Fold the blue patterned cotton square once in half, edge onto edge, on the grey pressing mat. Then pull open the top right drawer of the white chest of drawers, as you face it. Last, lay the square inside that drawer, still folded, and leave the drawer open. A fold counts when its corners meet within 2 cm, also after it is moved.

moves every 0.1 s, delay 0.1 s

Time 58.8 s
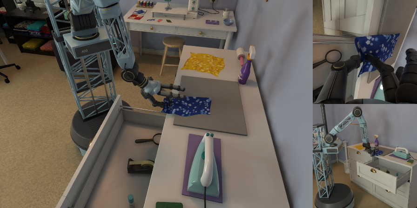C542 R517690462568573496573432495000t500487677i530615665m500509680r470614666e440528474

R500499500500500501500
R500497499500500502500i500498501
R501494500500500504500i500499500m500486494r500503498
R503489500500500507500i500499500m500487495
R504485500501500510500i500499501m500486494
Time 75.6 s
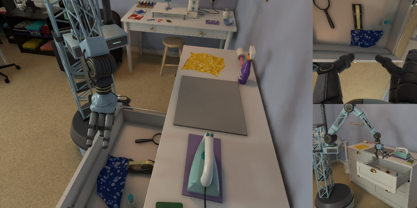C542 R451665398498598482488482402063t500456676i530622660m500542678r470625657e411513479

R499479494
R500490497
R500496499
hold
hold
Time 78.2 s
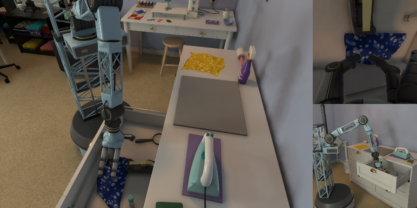C542 R450730398496595470488470405022t500476676i530624657m500522678r470625656e453556461

R500513500
R500506500
hold
hold
hold
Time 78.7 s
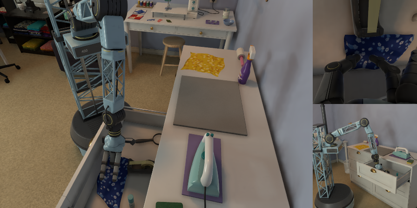C542 R450737398496595470488470405023t500476676i530625657m500522678r470624657e456562459

R500501500
R500503499
R500504499
R500505500
R500505500
R500506500
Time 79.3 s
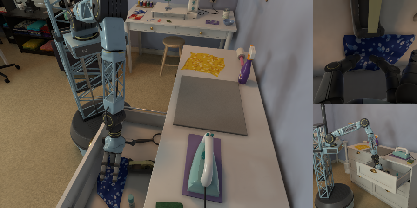C542 R450738398496595470488470405023t500476676i530625657m500522678r470624657e456564459

R500500500
Rt500498501
hold
hold
hold
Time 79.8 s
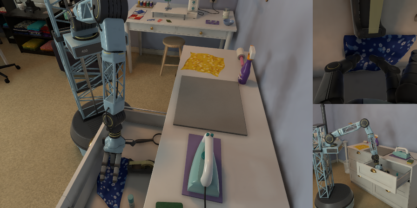C542 R450739398496595470488470405022t500476676i530625657m500522678r470624657e456564459

hold
R501500504
R501501509t500498501
R502501515
R503501518
R503501519t500497501
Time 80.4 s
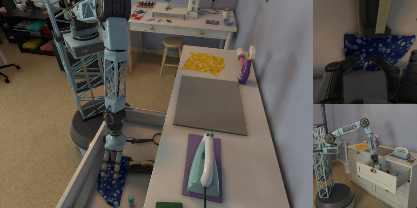C542 R451739403496595470488470405022t500477676i530625657m500522678r470624657e460564462

R503501519
R502501516
R502501513t500496501
hold
R500501503
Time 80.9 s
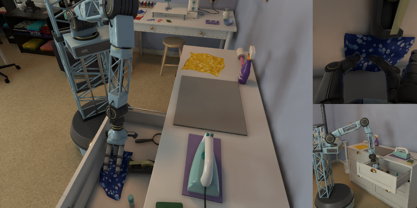C542 R452739410496595470488469406023t500476676i530625657m500522678r470624657e466563466

hold
Rt500496501
R500500500
R500496500
R500489500t500495501m500502500
R500480500t500494500m500506500
R500473499t500493499m500509500
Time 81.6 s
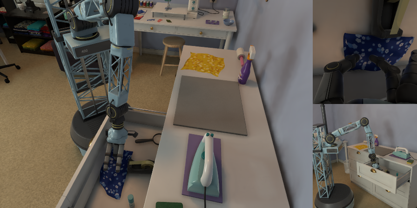C542 R452736410496595470488469406027t500472677i530625657m500523678r470624657e464559467

R499465498502500500500t500492499m500511500
R500458497503500500500t500491499m500512500
R499450496504500500500t500489500m500512500
R500445496504500500500t500488500m500512500
R500441495504500499500t500488500m500512500
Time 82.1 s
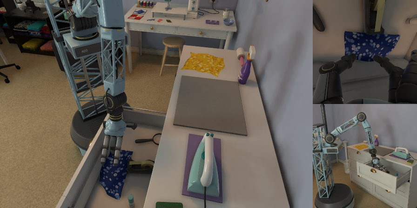C542 R452715410496596473488473404055t500460676i530625657m500539678r470624657e448538470

R500441495504500499500t500487500m500512500e443455508
R499441495505500499500t500487500m500512500
R499442495505500500500
R499442496505500500500
R500443496504500499500
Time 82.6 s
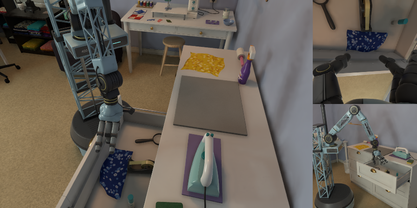C542 R452685408497598480488480403087t500444676i530625657m500554678r470624657e423517477

R500448496504500499500
R499455497504500500500
R500468497503500500500
R500480498502500500500
R500492499
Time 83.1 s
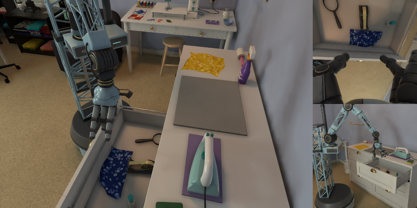C542 R452663407498599485488485402089t500443676i530625657m500555678r470624657e412509484

hold
hold
R500500500
hold
hold
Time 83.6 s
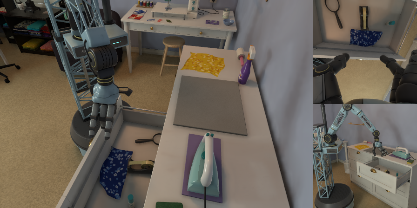C542 R452661406498599486488486402089t500443676i530625657m500555678r470624657e412509484

hold
hold
hold
hold
hold
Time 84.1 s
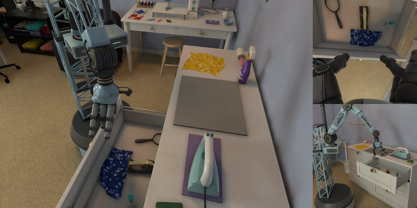C542 R452661406498599486488486402089t500443676i530625657m500555678r470624657e412509484

done
